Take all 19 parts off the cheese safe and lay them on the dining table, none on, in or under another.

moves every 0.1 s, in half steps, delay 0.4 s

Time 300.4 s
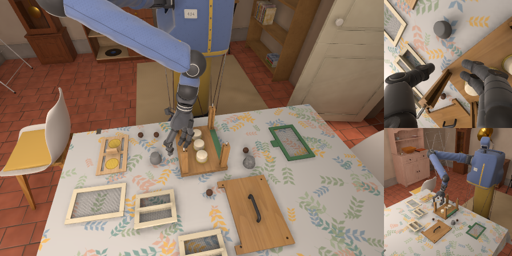C547 R486668379482596479567528569060t500458676i515540678m485540678e405534417

R551490584509552478500e484544495
R550496580507540483500e495542491
R544506568505524490500e515536487
R532516544504510494500
R516524522
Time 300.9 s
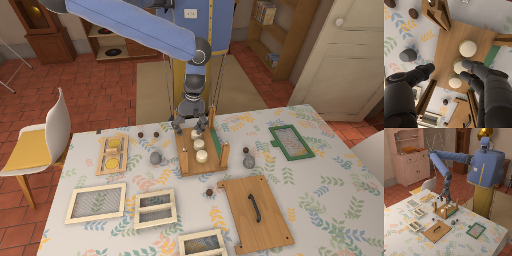C547 R499664402497600498597504524060t500458676i515540678m485540678e403534417

R504522507
R501516502500500500500
hold
hold
hold
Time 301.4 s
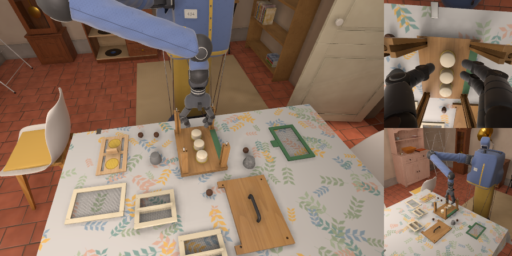C547 R504668409500600500599500517060t500458676i515540678m485540678e404539416

hold
R501520504
R501542502t500504500i500496500m500496500
R501558502i500495500m500495500
R501560502t500504500i500495500e518552485
R502554506t500504500i500495500m500495500e521544487
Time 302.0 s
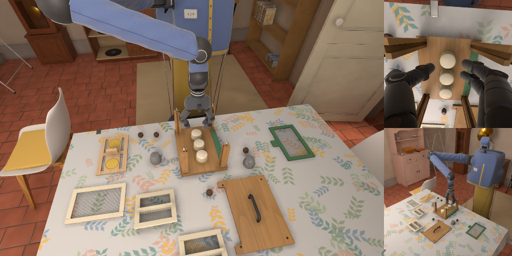C547 R504670409500600500599500517060t500458676i515540678m485540678e404541415

R501538504t500504500i500495500m500495500
R501520504t500504500i500495500m500495500
R501508502t500499500i500495500m500495500
Rt500501500i500499500m500499500
Rt500504499i500498499m500498499
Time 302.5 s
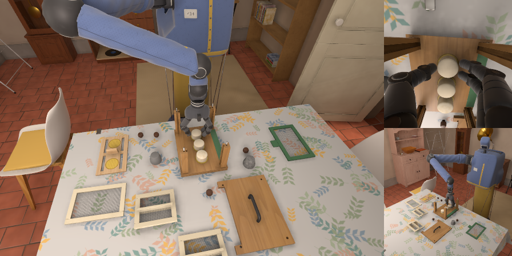C547 R504684409500600500599500517046t500464676i515533678m485533678e406549413

Rt500509499i500496499m500496499
Rt500509498i500494499m500495499
R503500503t500509498m500494499
Ri500493499m500493499
R503498503
R501484504
R501470504
R501456502
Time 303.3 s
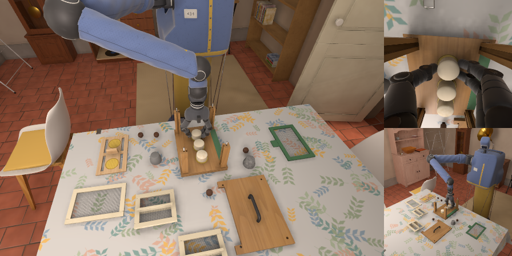C547 R504685409500600500599500517043t500466676i515531678m485531678e406550413

R503452501
R503466503
hold
hold
hold
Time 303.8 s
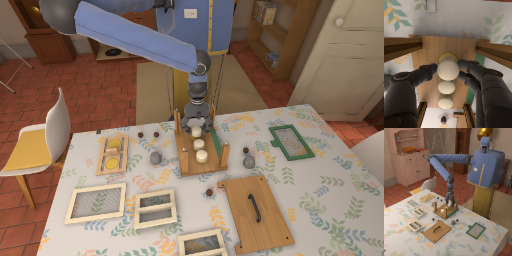C547 R504675409500600500599500517043t500466676i515531678m485531678e404545414

R503478503e514492497
R508450504
R522426503
R539420504
R566438501e565476487
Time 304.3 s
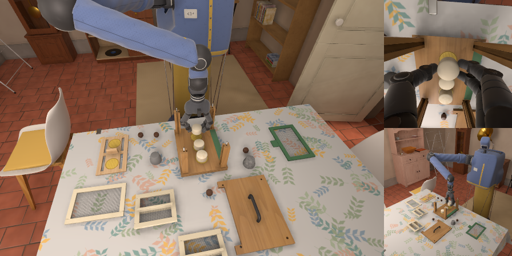C547 R504672409500600500599500517043t500466676i515531678m485531678e404543415

R589466502e592492478
R602500502e611514472
R604524503e614534470
R598542503e609550472
R594554504e604560476
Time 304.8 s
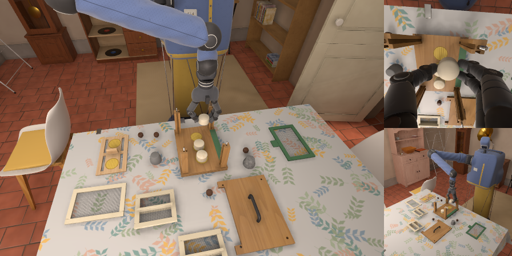C547 R517657409500600500599500517043t500466676i515531678m485531678e415532414

R590564504e599566480
R585570503e598572484
R575574504e587574488
R565580504e580574492
R543574503
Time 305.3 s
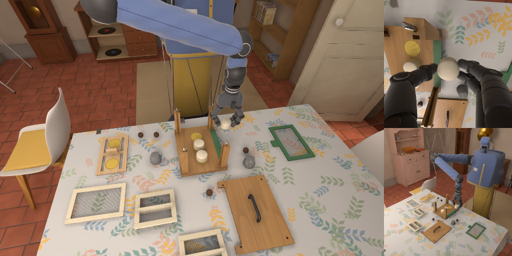C547 R543668409499600501599501517043t500466676i515531678m485531678e442540409

R522560503
R505544503
R499532503t500506499i500495499m500495499
Rt500502500i500498500m500498500
Rt500499500i500501500m500501500
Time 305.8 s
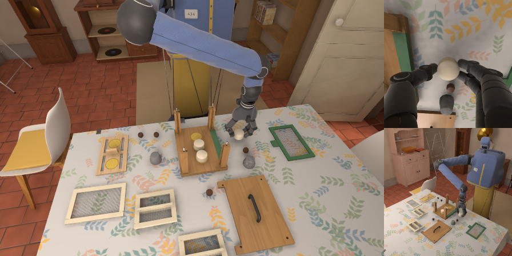C547 R558687409499600501599501517043t500466676i515531678m485531678e459554407

R499504503t500498500i500502500m500502500
Rt500497500i500504500m500504500
Rt500496500i500505500m500505500
Rt500494500i500508500m500508500
Rt500496500m500506500
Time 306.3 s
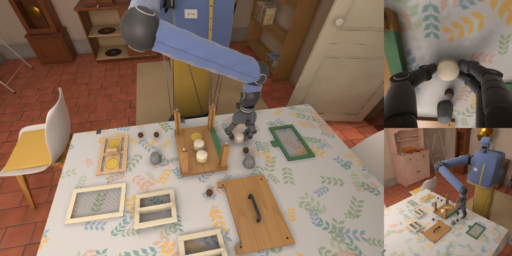C547 R558691409500600500599500517047t500464676i515532678m485532678e459557407

hold
hold
hold
hold
hold
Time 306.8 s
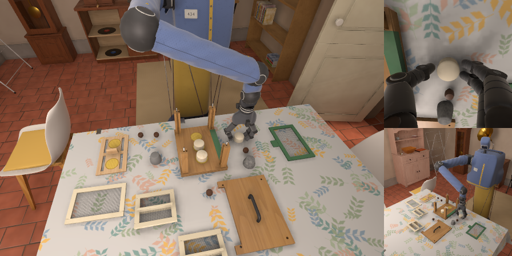C547 R558691409500600500599500517060t500458676i515541678m485540678e459557407

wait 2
R499500503
hold
R497500503
hold
R499500503
hold
R501496502
R499478503
R496456501
R482444496e484474501
R461444492e466474501
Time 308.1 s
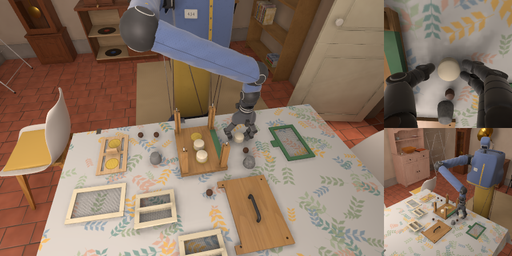C547 R557690409500600500599500517060t500458676i515541678m485540678e459556407

R435448484e441476501
R416454475e425480502
R406458472e417486504
R404462471e416488507
R404466471e419490510
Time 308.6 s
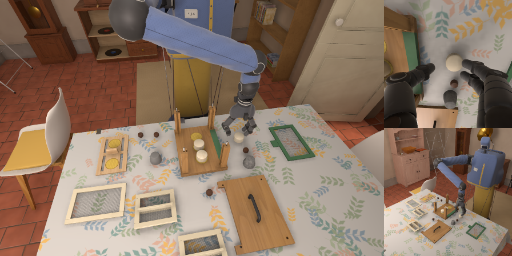C547 R547676406500600500599500517060t500458676i515541678m485540678e449547407

R404470471e420492512
R404474473e420498514
R407480474e431500515
R425494479501502502500
R446506482
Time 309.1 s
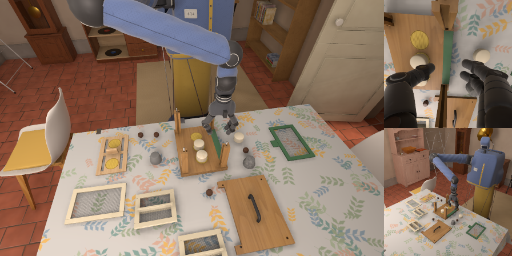C547 R522666397501600500599499517060t500458676i515541678m485540678e423538411

R473518494
R492524501
R501520504
R503510503
hold
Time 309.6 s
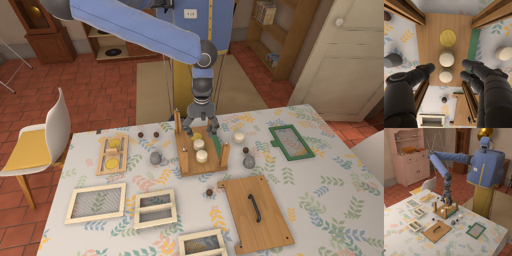C547 R506667393500600500599500516060t500458676i515541678m485540678e407538415

hold
hold
R503502503
R505502503
hold
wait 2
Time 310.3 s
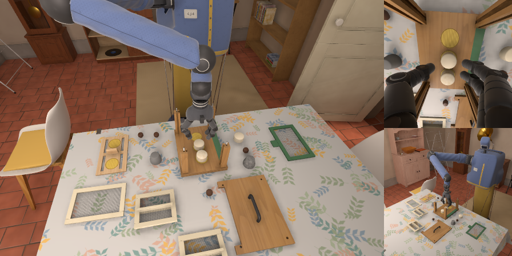C547 R506669393500600500599500516060t500458676i515541678m485540678e407539415

R503520503
R505540503t500504500i500495500m500496500
R505556503t500505500m500495500e532546483
R503558501t500505500i500495500m500495500
R501552504t500505500i500494500m500495500
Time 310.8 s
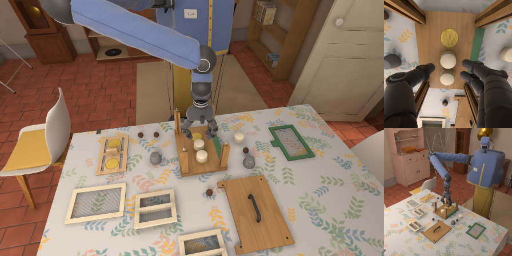C547 R507670393500600500599500516060t500458676i515541678m485540678e408540414

R501540504t500505500i500494500m500495500
R501522504t500499500i500494500m500495500
Rt500498500i500499500m500495500
Rm500495500
Rt500504499i500498499m500499499
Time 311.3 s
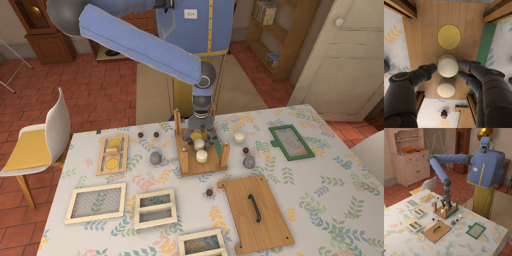C547 R507684392500600500599500516046t500465677i515533678m485533678e410548412

Rt500508499i500495499m500498499
Rt500511498i500493498m500496498
Ri500492498m500494498
hold
R501496502
R501484502m500494499
R503470503
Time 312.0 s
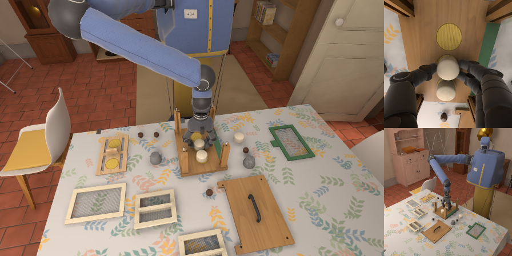C547 R507685392500600500599500516043t500466676i515531678m485530678e410549412

R503456503
R501452504e515480499
R501466504e514490497
R503486503
hold
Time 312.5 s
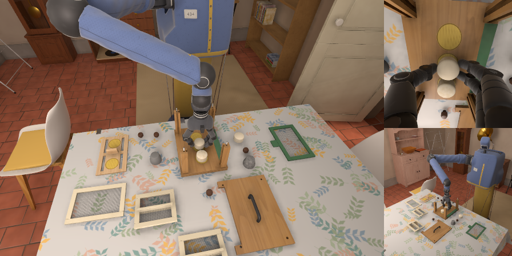C547 R507680392500600500599500516042t500466676i515531678m485530678e409546413

hold
R495480497
R487456492
R470434480
R456428468e477472514
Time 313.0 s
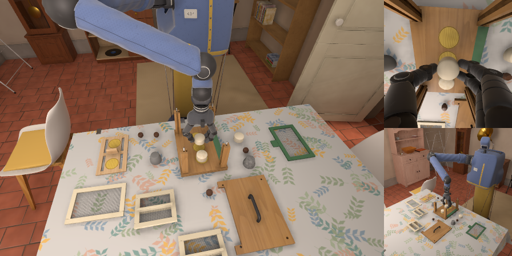C547 R507675392500600500599500516042t500466676i515531678m485530678e409542414

R444428458e474468517
R438432453
R433440451
R427450446
R422464444e482498508
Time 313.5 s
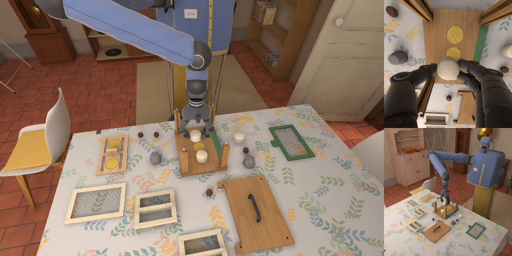C547 R500661387500600500599500516042t500466676i515531678m485530678e399533419

R422480442e489504504
R422504444e496522495
R425532445e501534489
R436560454
R450580464498498501500
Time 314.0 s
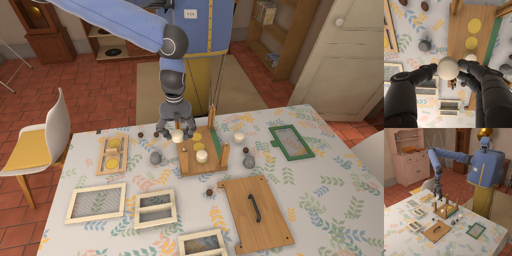C547 R480647372501600500599499516042t500466676i515531678m485530678e386527426

R466594475
R478600486e535568465
R485606494e540572463
R493600498e541570465
R497586503
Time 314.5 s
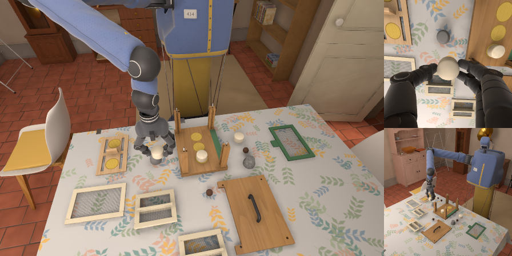C547 R462663358501600501599499517042t500466676i515531678m485530678e381537426

R501564504
R503544503
R504532505t500507498i500494499m500496499
R503514503t500502500i500498500m500498500
Rt500499500i500501500m500501500
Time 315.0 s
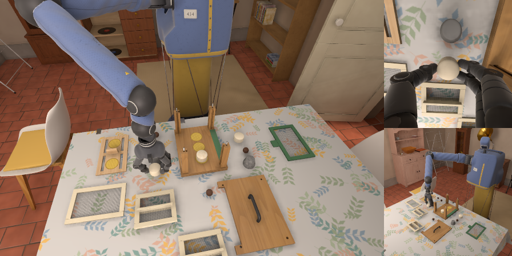C547 R459686357500600500599500517042t500466676i515531678m485530678e383549423

Rt500498500i500502500m500502500
Rt500497500i500503500m500504500
Rt500496500i500504500m500505500
Rt500494500i500507500m500508500
Rt500496500
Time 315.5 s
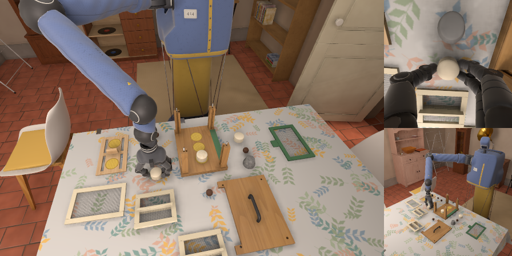C547 R460690357500600500599500517046t500464677i515533678m485531678e383551422

hold
hold
hold
hold
hold
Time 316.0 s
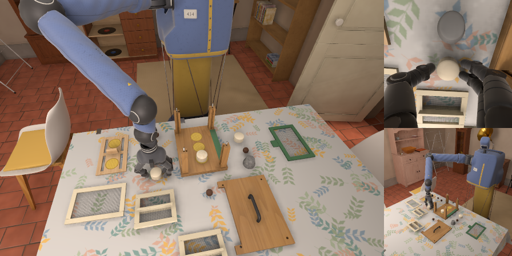C547 R460690357500600500599500517059t500458677i515540678m485540678e383551422

hold
hold
hold
R499498503
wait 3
R501478504
R503452503
R503422503e525474492
R503404503e527460493
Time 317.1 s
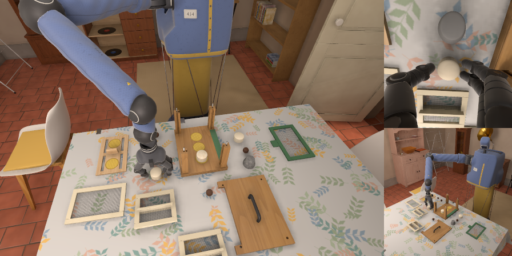C547 R459690357500600500599500517059t500458677i515540678m485540678e383551422

R508396504
R513394506
R520398510
R532398515e546460487
R549406521e559460480
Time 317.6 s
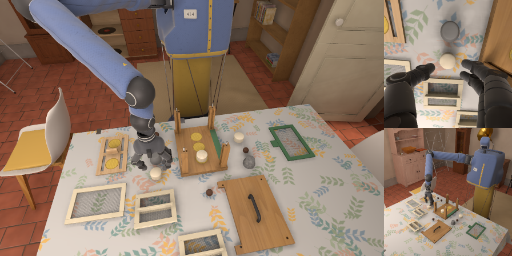C547 R460670357501600499599500517059t500458677i515540678m485540678e380540426

R563418525
R580446532
R590474537
R597504539e592514454
R598526541e596522453
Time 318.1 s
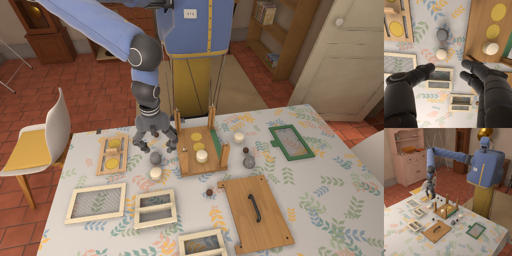C547 R472643362500600499599500517059t500458677i515540678m485540678e384526428

R593544539
R584558537
R575570534
R566574528e577562459
R549570521e567556467
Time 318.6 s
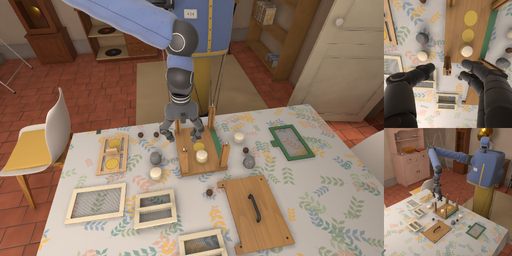C547 R497648371500600500599500517060t500458677i515540678m485540678e400526421

R530558515
R514544510
R504532505
R501518502
R501510502
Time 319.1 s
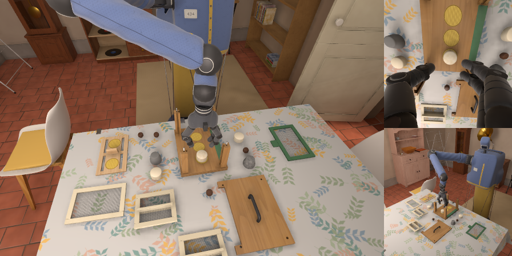C547 R510665376500600500599500517060t500458677i515540678m485540678e413536414

R501504504
hold
hold
hold
R501520502500502500500
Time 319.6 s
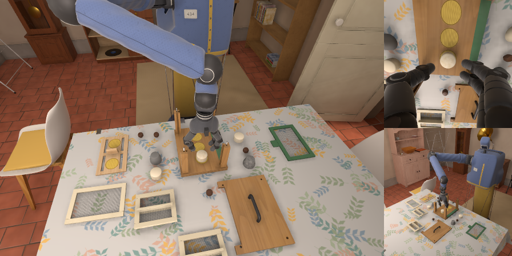C547 R510669376500600500599500517060t500458677i515540678m485540678e413540413

R501542502t500504500i500495500m500496500
R501558502501502502500t500505500m500495500
R501558502t500505500i500495500m500495500e539550483
R501554504t500505500i500494500m500495500e531548485
R501538504t500505500i500495500m500495500e528540489
R502522506t500505500i500495500m500495500
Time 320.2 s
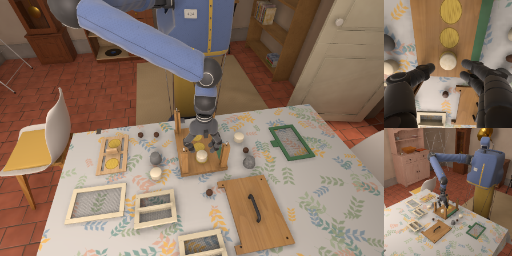C547 R510674376500600500599500516056t500460677i515538678m485538678e414544412

R501508504t500499500i500499500m500495500
Rt500502499i500498499m500499499
Rt500506499i500495499m500497499
Rt500510498i500493499m500495499
R501500502t500510498i500493499m500494499
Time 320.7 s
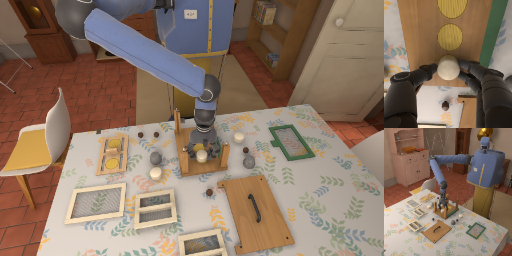C547 R510684376500600500599500516045t500465677i515532679m485531678e416549411

R501498502i500492498
R503486501
R503470503
R501454504
R501450504
R501466502
hold
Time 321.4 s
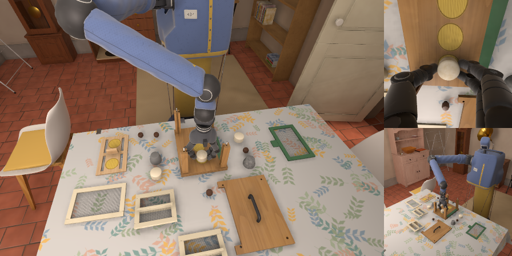C547 R510683376500600500599500516043t500467677i515532678m485531678e415547411

R501500504
hold
R499498504
R484490509
R463480516e482500504
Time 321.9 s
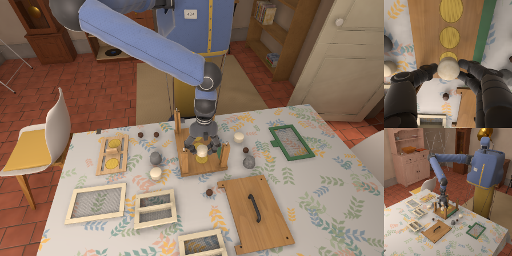C547 R510675376500600500599500516043t500467677i515532678m485531678e414544412

R435478526e458496512
R412484534e437500519
R401494537e423514523
R397500539e427514527
R399506538e427516528
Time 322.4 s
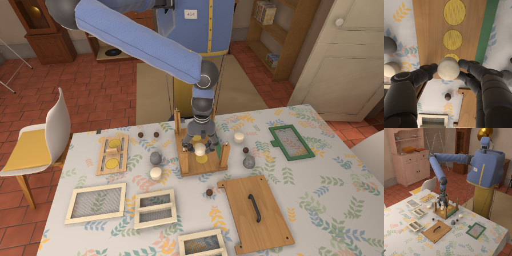C547 R502671379500600500599500515043t500467677i515532678m485531678e406540415

R401512537e430520530
R403520539e434530528
R407528537501498502500e438532529
R412544534e448534526
R423558530
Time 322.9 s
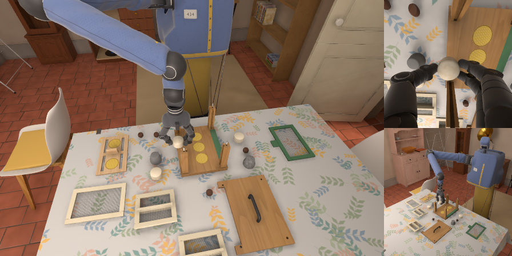C547 R475672388500600500599500516043t500467677i515532678m485531678e380540426

R452558520
R477554512
R494542506
R499532504500500500500t500507498i500494499m500495499
R503514503t500502500i500498500m500498500
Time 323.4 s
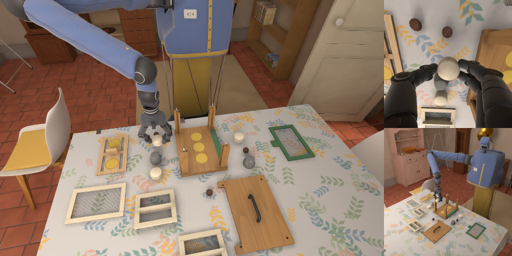C547 R454684396500600500599500516043t500467677i515532678m485531678e363548435

Rt500499500i500501500m500501500
Rt500498500i500502500m500502500
Rt500497500i500504500m500504500
R501502502t500496500i500504500m500504500
R501500502t500494500i500507500m500507500
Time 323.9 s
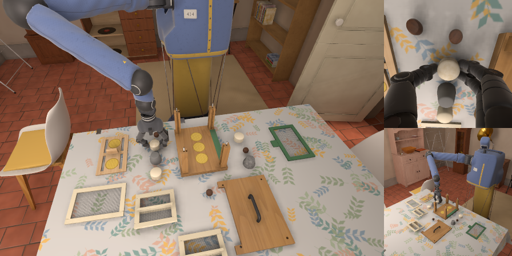C547 R453690396500600500599500516044t500465677i515532678m485532678e363552435

hold
hold
hold
hold
hold
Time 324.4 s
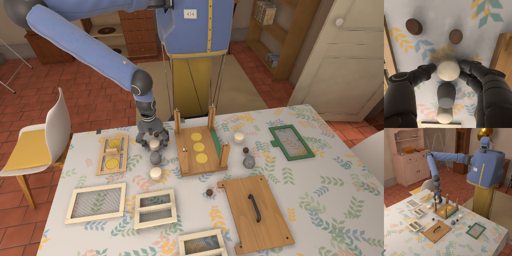C547 R453691396500600500599500516058t500459677i515539678m485539678e363552435

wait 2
R501476502e517492488
R501450504500498500500t500504500i500495500m500496500e513476494
R506422504500488500500t500505500m500495500
R511408509500476500500t500505500i500494500m500495500
R516410511500458500500t500505500i500494500m500495500
R522420516501442502500t500502500i500498500m500499500e528456489
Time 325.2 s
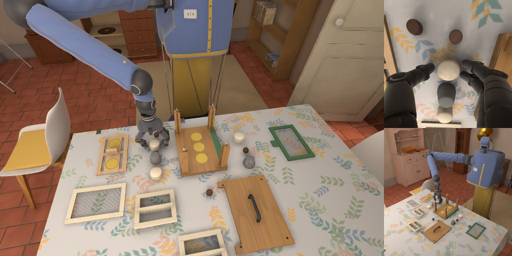C547 R453687396500600500599500517060t500458677i515540678m485540678e362548436

R525430519503436501500t500505499i500496499m500496499e537456484
R531434523503434501500t500502500i500498500m500499500e537458484
R534438525501436502500t500504499i500496499m500497499e536468482
R537440528500436500500t500501500i500499500m500499500e540466482
R539444529502436499500t500499500i500501500
